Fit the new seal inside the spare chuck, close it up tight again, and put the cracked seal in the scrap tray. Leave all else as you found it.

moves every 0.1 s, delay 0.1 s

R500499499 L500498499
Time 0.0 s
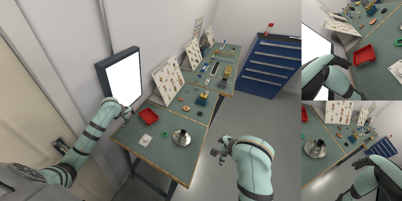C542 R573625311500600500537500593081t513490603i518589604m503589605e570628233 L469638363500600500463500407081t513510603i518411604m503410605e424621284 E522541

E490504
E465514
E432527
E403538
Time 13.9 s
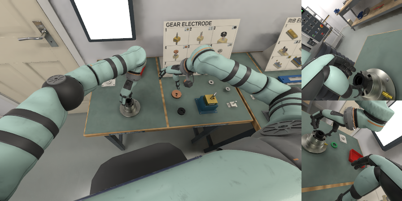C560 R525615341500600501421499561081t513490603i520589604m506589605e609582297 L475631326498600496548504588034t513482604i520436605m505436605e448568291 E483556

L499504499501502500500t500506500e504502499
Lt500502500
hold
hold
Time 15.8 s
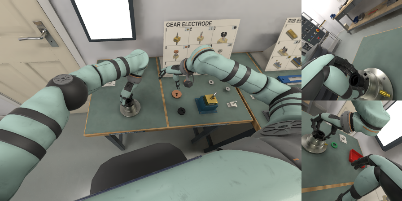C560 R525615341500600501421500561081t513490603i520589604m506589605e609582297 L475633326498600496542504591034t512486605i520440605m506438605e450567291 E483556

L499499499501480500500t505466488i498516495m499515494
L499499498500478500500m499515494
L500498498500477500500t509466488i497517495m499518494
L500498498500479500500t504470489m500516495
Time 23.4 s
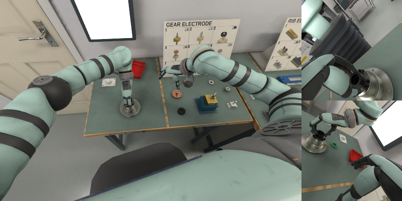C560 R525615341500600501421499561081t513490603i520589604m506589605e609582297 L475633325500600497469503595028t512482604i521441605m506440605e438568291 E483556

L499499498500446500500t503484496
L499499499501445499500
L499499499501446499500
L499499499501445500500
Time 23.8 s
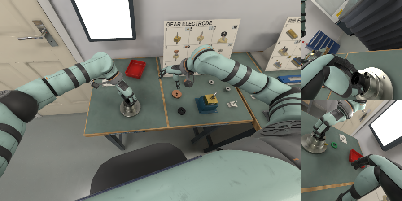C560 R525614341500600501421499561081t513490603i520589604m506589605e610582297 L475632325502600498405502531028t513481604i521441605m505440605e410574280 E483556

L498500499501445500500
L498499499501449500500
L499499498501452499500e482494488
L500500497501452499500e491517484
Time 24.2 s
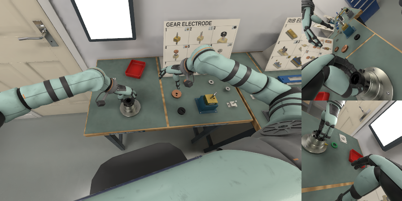C560 R525615342500600501421499561081t513490603i520589604m506589605e609582297 L476632325501600500411501453028t513481604i521441605m505440605e397571273 E483556

L500500497501449500500
L500500498501446501500
L499499499502444501500
L499499499502444501500
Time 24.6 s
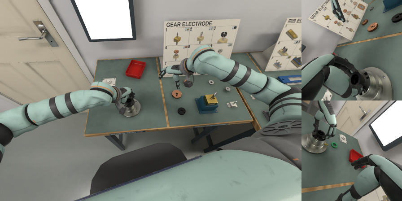C560 R525615342500600500421500561081t513490603i520589604m506589605e610582297 L476632325501600501462501407028t513481604i521440605m505440605e399582269 E483556

L500499499502445501500
L500499499501454502500
L499499499501465502500
L499499499501479502500
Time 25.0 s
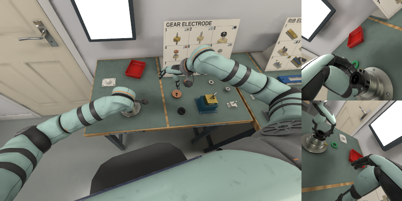C560 R525615342500600501421500561081t513490603i520589604m506589605e609582297 L476632325500600502535502406028t513481604i521441605m505440605e416598268 E483556

L499499499501492502500
hold
hold
L499499499500501501500t501486497m501507498
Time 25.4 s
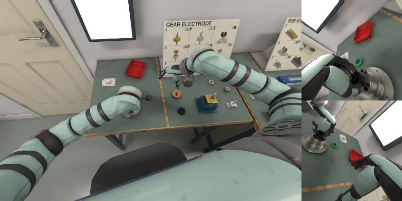C560 R525615342500600501421500561081t513490603i520589604m506589605e609582297 L476632326499600503547503412028t513481604i521441605m505440605e423602267 E483556

L499499499500506500500t500494499i499504499m500503499
L499499499500526500500t500501500i500499500m499500500
L499499499500546500500m499499500
L498499499499556499500t500501500i500498500m500498500
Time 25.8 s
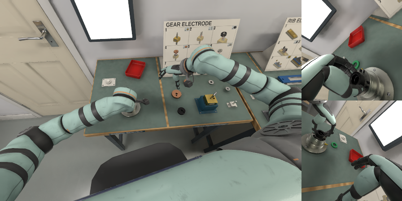C560 R525615342500600501421499561081t513490603i520589604m506589605e609582297 L476633325499600503511503401031t514483604i521439605m504440605e411594269 E483556

L498498499499558499500t499502500i500498500m501497500
L500497498500558499500t499504500i500496500m500496500
L500497498499558499500i500496500m500496500
L499497499499554498500m500497500e492453517
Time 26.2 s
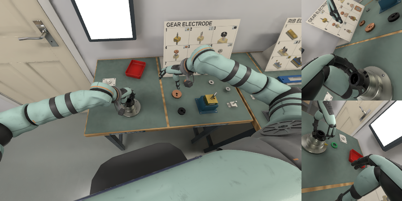C560 R525615342500600501421500561081t513490603i520589604m506589605e610582297 L476633324499600502439501421037t513485604i521436605m505436605e399582269 E483556

L499496501499549498500i499499500m501499500
L499496502500549499500
L501497501499554498500
L501498499498558498500
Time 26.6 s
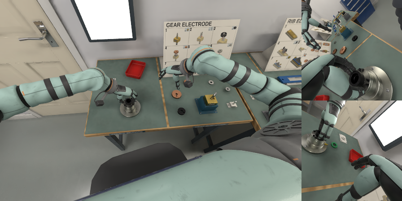C560 R525615342500600501421500561081t513490603i520589604m506589605e610582297 L475633325501600500400501497040t513487604i520434605m505434605e402571277 E483556

L502498498499559498500
L502498499500558499500
L502498499500557500500
L501497498499558501500
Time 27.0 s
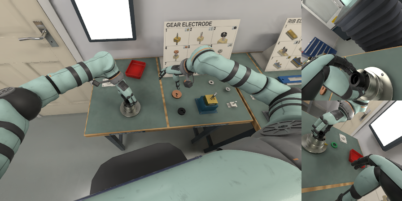C560 R525615341500600501421500561081t513490603i520589604m506589605e610582297 L475633325502600498434503575040t513487604i520434605m505434605e423572287 E483556

L501497497500558501500
L501498498500558501500
L500499498500558501500e547493503
L500498498500550501500
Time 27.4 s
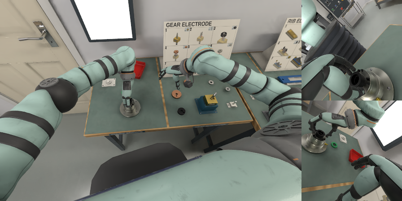C560 R525615341500600501421500561081t513490603i520589604m506589605e609582297 L475633326500600496515503599040t513487604i520434605m505434605e446569291 E483556

L500498498500538501500e516493501
L500499498500523501500
hold
L499498498500502500500
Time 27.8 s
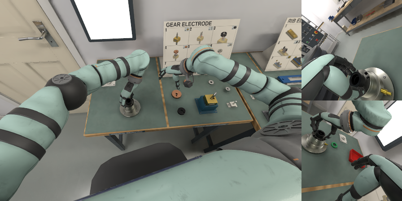C560 R525615341500600501421500561081t513490603i520589604m506589605e609582297 L475633326498600497550504586040t513487604i520434605m505434605e449567291 E483556

hold
Lt500499500m500501500
Lt500495500i500505500m500505500
L499499499500499500500
Lt500495500i500505500m500505500
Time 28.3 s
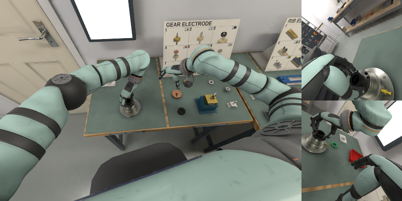C560 R525615341500600501421500561081t513490603i520589604m506589605e609582297 L475633326498600497551504586036t513485604i520437605m505437605e449567291 E483556

L499498499501499500500t500496500i500505500m500505500
L499498498501498500500t500501500i501500500m500501500
Lt500494499i500503500m500503499
L499499499500498500500t501488498i499505499m500506498
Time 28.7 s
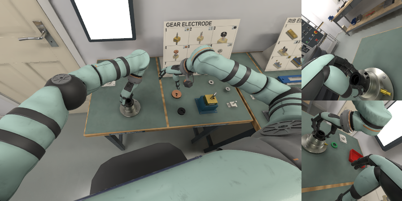C560 R525615341500600501421500561081t513490603i520589604m506589605e609582297 L475632326498600497549504587032t512484605i520439605m505439606e449567291 E483556

L499499499500498500500t502483496i499508498m500508497
L499498499500493500500
L499498499500486500500t502483496i499508498m499510497
L499498498500473500500
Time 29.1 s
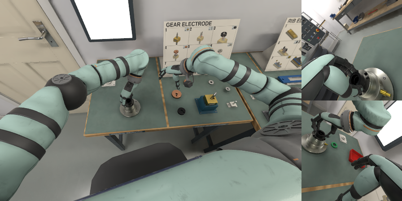C560 R525615341500600501421500561081t513490603i520589604m506589605e609582297 L475633326498600497541504591029t512481604i520440605m506439605e449567291 E483556

L499498498501458500500
L499499498501449500500m500509497e466509498
L498498498500446499500
L498498498500445499500
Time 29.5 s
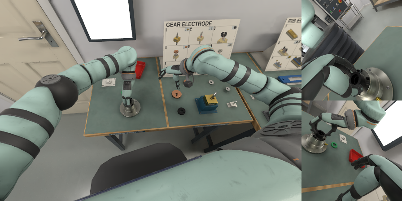C560 R525615341500600501421499561081t513490603i520589604m506589605e609582297 L475633325499600497487503599028t513481604i520441605m505440605e440568291 E483556

L499499498500445500500
L499499499500445499500
L499499499501445499500
L499499499501445500500
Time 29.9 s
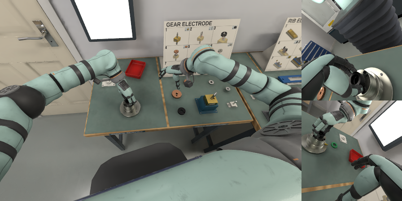C560 R525615341500600501421499561081t513490603i520589604m506589605e610582297 L475632325501600498412502548028t513481604i521441605m505440605e411573282 E483556

L498500499501445500500
L498500499501447499500
L499500499501450499500e479490488
L500500498501452499500e488511485
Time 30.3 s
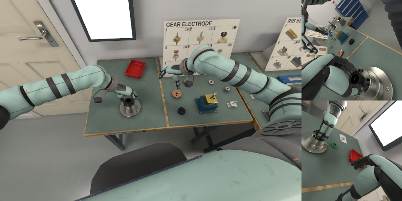C560 R525615342500600501421499561081t513490603i520589604m506589605e609582298 L475632325501600500405501468028t513481604i521440605m505440605e398570275 E483556

L500500498501450500500
L499500499501446500500
L499499499502444500500
L499499499502444501500
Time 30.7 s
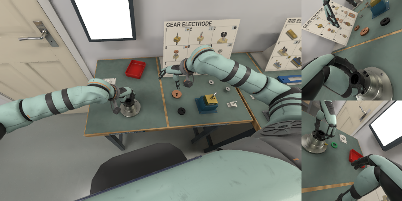C560 R525615342500600500421500561081t513490603i520589604m506589605e610582297 L476633325501600501446501416028t513481604i521440605m505440605e398579270 E483556

L499499499502444501500
L499499499502449501500
L499499500501460502500
L499499499501473502500
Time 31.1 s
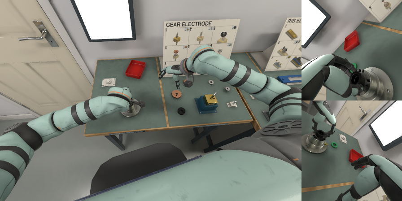C560 R525615342500600501421500561081t513490603i520589604m506589605e609582297 L476632325500600502532502405028t513481604i521440605m505441605e418599268 E483556

hold
L499499499501497501500
hold
hold
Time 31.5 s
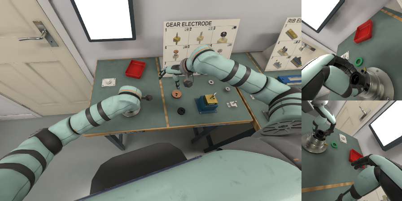C560 R525615342500600501421500561081t513490603i520589604m506589605e609582297 L476632326499600503548503412028t513481604i520441605m505441605e423602267 E483556

L499499499500501501500t500490498i499505499m500505499
L499499499500506500500t500498500i500501500m500501500
L498499499500525500500t500501500i500499500m500499500
L498499499500546500500t500501500i500498500m500498500
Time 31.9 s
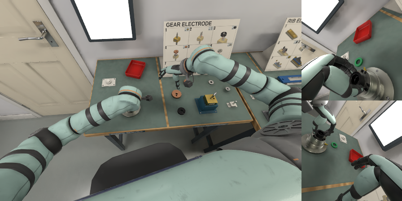C560 R525615342500600501421499561081t513490603i520589604m506589605e609582297 L476632326499600503540503408030t513482605i521440605m505440605e417598269 E483556

L498499499499556500500t499502500i500498500m500498500
L499497499499558499500t500502500i500497500m500497500
L500497498499559499500t500504500i500496500m500496500
L500497498499558498500
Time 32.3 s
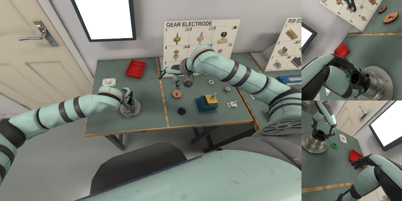C560 R525615342500600501421500561081t513490603i520589604m506589605e610582297 L476633325499600502470502405034t513484605i521437605m505438605e402585269 E483556

L499497499499554498500e491453516
L498496501500548498500
L498496503500548499500
L500497501499553499500i499500500m501499500
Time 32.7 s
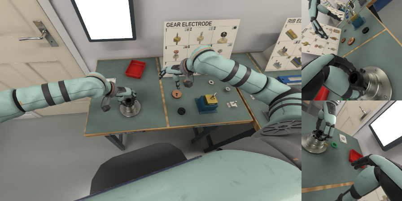C560 R525615342500600501421500561081t513490603i520589604m506589605e610582297 L475633325500600501407501464040t513488605i521434605m505435605e399568276 E483556

L502497499499557498500
L502497498499559498500
L502498498499559499500t500499500
L502499499499558500500
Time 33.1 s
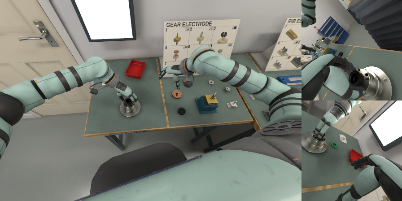C560 R525615341500600501421500561081t513490603i520589604m506589605e610582297 L475633325502600498412503548041t513488605i520434605m506434605e417572284 E483556

L501498499500558500500
L501497498500558500500
L501498498500558501500
L500498499501559501500e549493503
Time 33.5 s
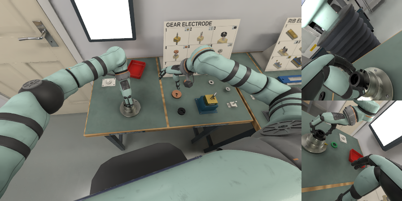C560 R525615341500600501421500561081t513490603i520589604m506589605e609582297 L475633325501600496480504598040t513487605i520434605m506434605e441570290 E483556

L500498499500552501500
L500498498500539501500e517495501
L499498498501525501500
hold
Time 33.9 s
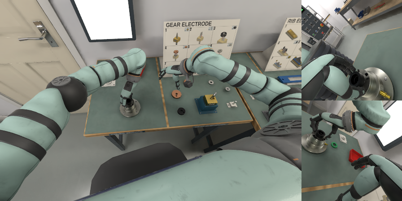C560 R525615341500600501421500561081t513490603i520589604m506589605e609582297 L475633326499600496542504590040t513487605i520434605m506434605e448568291 E483556

L499498498500502500500
hold
L500499498
Lt500495500i500505500m500505500
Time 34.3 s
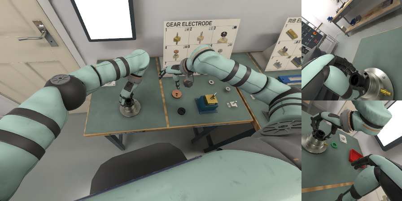C560 R525615341500600501421500561081t513490603i520589604m506589605e609582297 L475632326498600497551504586040t513487605i520434605m506434605e449567291 E483556

L500499497
L499499497500499500500t499495500i500505500m500505500
L498499498500498500500t499495500i500505500m500505500
Lt499500500i500505500m500505500
